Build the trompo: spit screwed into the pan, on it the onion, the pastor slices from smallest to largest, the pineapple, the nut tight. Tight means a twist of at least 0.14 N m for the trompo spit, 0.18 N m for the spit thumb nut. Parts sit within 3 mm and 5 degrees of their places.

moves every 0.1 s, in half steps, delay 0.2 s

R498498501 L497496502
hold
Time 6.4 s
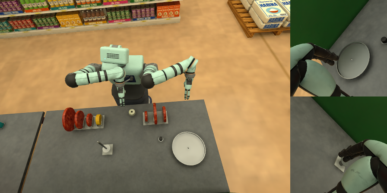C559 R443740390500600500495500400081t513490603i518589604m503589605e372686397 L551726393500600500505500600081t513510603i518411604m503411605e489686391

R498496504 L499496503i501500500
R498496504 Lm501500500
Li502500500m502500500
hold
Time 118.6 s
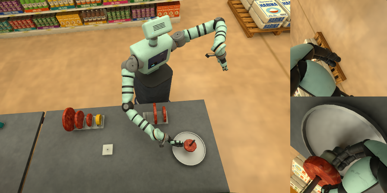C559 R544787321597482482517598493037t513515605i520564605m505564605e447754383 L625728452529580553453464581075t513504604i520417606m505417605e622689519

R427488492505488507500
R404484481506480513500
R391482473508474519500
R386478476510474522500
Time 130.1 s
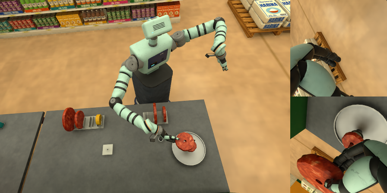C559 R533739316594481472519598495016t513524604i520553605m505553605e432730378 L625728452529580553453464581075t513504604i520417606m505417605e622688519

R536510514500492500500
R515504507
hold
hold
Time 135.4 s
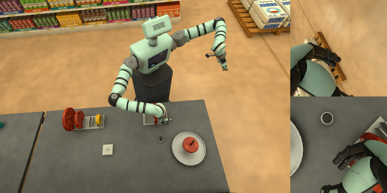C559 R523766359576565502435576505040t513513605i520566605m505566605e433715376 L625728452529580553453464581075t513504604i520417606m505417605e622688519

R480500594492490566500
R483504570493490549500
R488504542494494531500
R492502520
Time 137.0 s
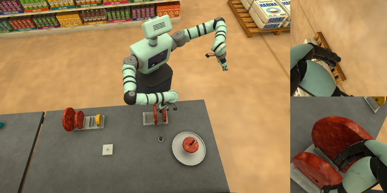C559 R517778383526597502404526494040t513513605i520566605m505566605e460707374 L625728452529580553453464581075t513504604i520417606m505417605e622688519

hold
hold
R498498501t500503500i500498500m500498500
Rt500505500i500495500m500495500
Rt500505500
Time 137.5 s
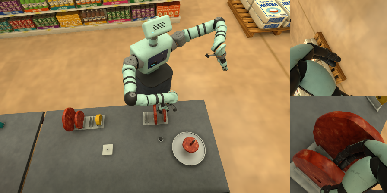C559 R516781383526597502404526494040t513513605i520566605m505566605e460710374 L625728452529580553453464581075t513504604i520417606m505417605e622688519

Rt500505500i500496500m500495500
Rt500505500i500496500m500495500
Rt500504500i500496500m500496500
Rt500505500i500496500m500495500
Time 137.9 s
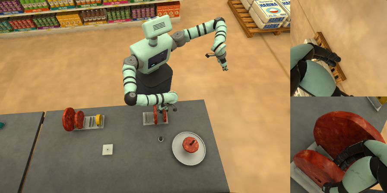C559 R516781383526597502404526494029t513519605i520560605m505560605e461710374 L625728452529580553453464581075t513504604i520417606m505417605e622688519

Rt500505500i500496500m500495500
Rt500505500i500496500m500495500
Rt500500499i500496500m500501500
Rt500502499i500501500m500499499
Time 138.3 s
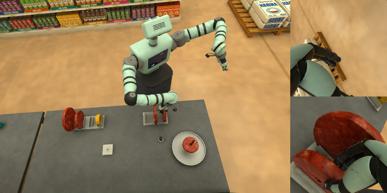C559 R516781383526597502404526494019t513523605i520556605m505555605e461710374 L625728452529580553453464581075t513504604i519417606m505417605e622688519

Rt500510497i499498499m500496498
Rt501517495i499494498m500492497
Rt502520493i499491497m500490496
R498496501t502519494
R498492501t502518494
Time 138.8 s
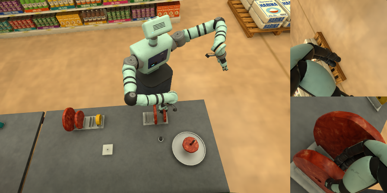C559 R516781383526597502404526494017t513526604i520555605m506555605e461710374 L625728452529580553453464581075t513504604i520417606m505417605e622688519

R498484501
R498472501m499490496e497494499
R498462501
R498456501
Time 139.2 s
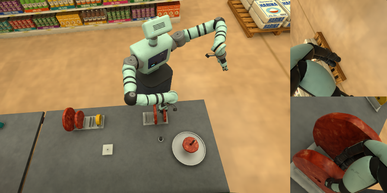C559 R516779383526597502404526494016t513526604i520554605m506554605e460709374 L625728452529580553453464581075t513504604i520417606m505417605e622688519

R498458501
R498468501
R497480502
R498488501
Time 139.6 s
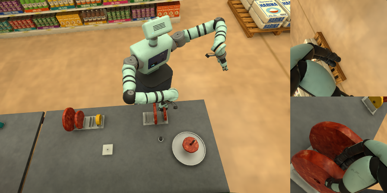C559 R517771383526597502404526494016t513526604i520554605m506554605e459705374 L625728452529580553453464581075t513504604i520417606m505417605e622689519

R498494501
hold
hold
hold
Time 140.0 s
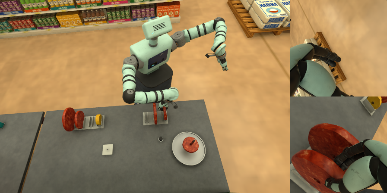C559 R516770383526597502404526494016t513526604i520554605m506554605e459703375 L625728452529580553453464581075t513504604i520417606m505417605e622689519

hold
hold
R496496501
hold
hold
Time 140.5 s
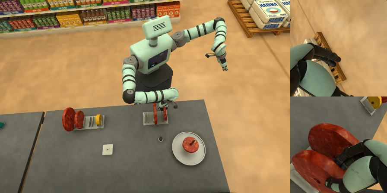C559 R516770383526597502404526494016t513526604i520554605m506554605e459704375 L625728452529580553453464581075t513504604i520417606m505417605e622689519

hold
R501484494500502493500
R503468486500506483500
R505448472500508468500
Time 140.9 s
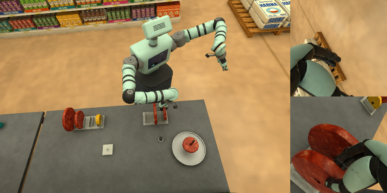C559 R516770383526597502404526494016t513526604i520554605m506554605e459703375 L625728452529580553453464581075t513504604i520417606m505417605e622689519

R510434459501510456500
R517428447501510448500
R522428441499510445500
R526432436497508443500
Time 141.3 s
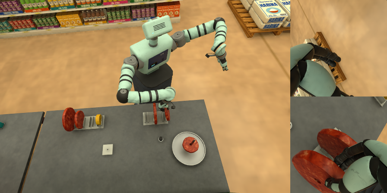C559 R519760377547588500412547500016t513526604i520554605m506554605e448702375 L625728452529580553453464581075t513504604i520417606m505417605e622689519

R531438432497506443500
R536446429497504443500
R540454424495504443500
R540466421493504441500
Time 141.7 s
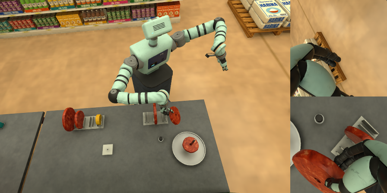C559 R526745362579562495439579504016t513526604i520554605m506554605e435705377 L625728452529580553453464581075t513504604i520417606m505417605e622689519

R542476420493506441500
R544488416493508441500
R541502416492510442500
R536520419491514445500
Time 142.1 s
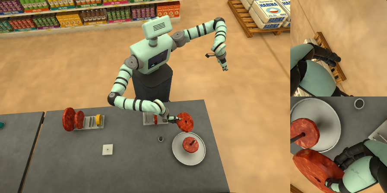C559 R537736344597523491477597502016t513526604i520554605m506554605e433714376 L625728452529580553453464581075t513504604i520417606m505417605e622689519

R529532426491518452500
R517530447493516466500
R509522472495512479500
R503512491
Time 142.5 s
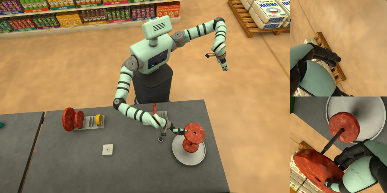C559 R545739325597484482516599497016t513526604i520554605m506554605e439731376 L625728451529580553453464581075t513504604i520417606m505417605e622689519

R501502502499502496500
hold
hold
hold
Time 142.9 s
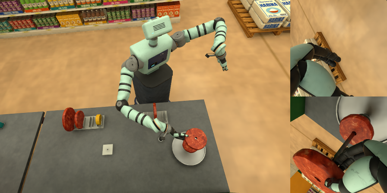C559 R546742321594475477525597494016t513526604i520554605m506554605e441737377 L625728452529580553453464581075t513504604i520417606m505417605e622689519

hold
R501496504
hold
R501494504
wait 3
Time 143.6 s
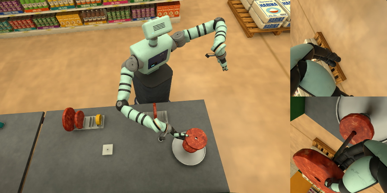C559 R546742321594475477525597494016t513526604i520554605m506554605e441737377 L625728452529580553453464581075t513504604i519417606m505417605e622689519

R498502504497500499500
R499508506496500501500
R500518507
R501526504497500499500
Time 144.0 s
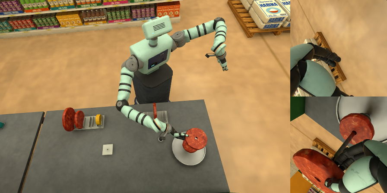C559 R546743321594475477524597493016t513526604i520554605m506554605e441737377 L625728452529580553453464581075t513504604i520417606m505417605e622689519

R499530503
R498536504
R498546504
R499556503
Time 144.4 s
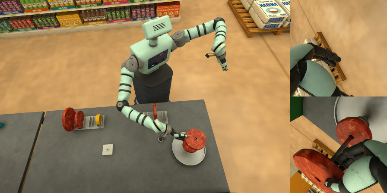C559 R547749321594475478524597492016t513526604i520554605m506554605e441740378 L625728452529580553453464581075t513504604i520417606m505417605e622689519

R498566501
R499568503
R499556503
R498542504
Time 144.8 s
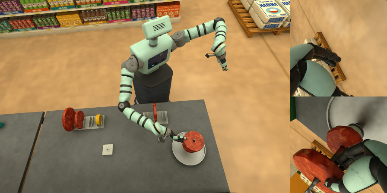C559 R547762321594475478524597492016t513526604i520554605m506554605e443748380 L625728452529580553453464581075t513504604i520417606m505417605e622689519

R498526504
R499512503t500513496i499494499m499493498
R499502503t500505499i500498500m500498500
R501498502t499501500i500501500m500502500
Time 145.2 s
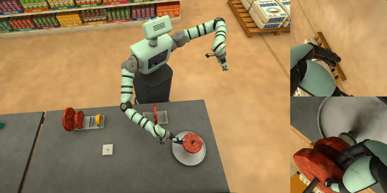C559 R546772322594475478524597492016t514525604i520554604m506553605e445754383 L625728452529580553453464581075t513504604i520417606m505417605e622689519

R498492501t499500500i500502500m500503500
R497488502t499500499i500503500m500505500
R492492506t499499499i500503500m500504500
R486498507t500495499i500506500m500507500
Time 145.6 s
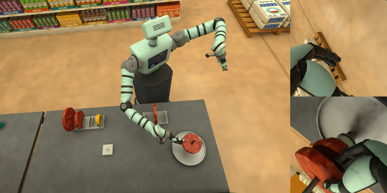C559 R546773322594475478524597492019t514523605i520555605m505554605e444754383 L625728452529580553453464581075t513504604i520417606m505417605e622689519

R483504507t499491500i500509500m500509500
R480508506t499493500i500509500m500509500
R480510506i500504500m500507499
R480512506t500499500m500503499
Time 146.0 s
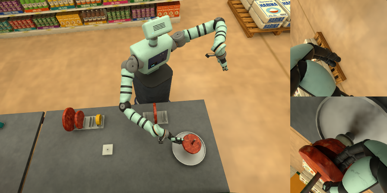C559 R544773322594475478524597492031t513518604i520563605m505561605e442754383 L625728452529580553453464581075t513504604i520417606m505417605e622689519

R482510505m500500499
R483506507498500501500i499498500m500498500
R489502505i499497500m500496501
Rm500496501
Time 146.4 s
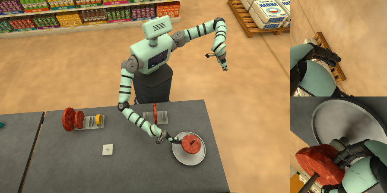C559 R540776323594475478524597492042t513514604i520568605m505569605e439756385 L625728452529580553453464581075t513504604i520417606m505417605e622689519

Ri500497500
hold
R497496502
R489496505
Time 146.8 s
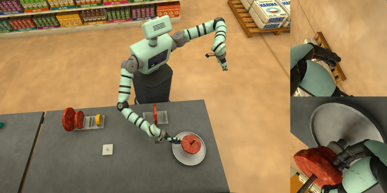C559 R539777324594475478524597491038t513514604i520565605m505564605e438756385 L625728452529580553453464581075t513504604i520417606m505417605e622689519

R477494509
R453488513509500503500
R432480518519498506500
R410470518531496513500
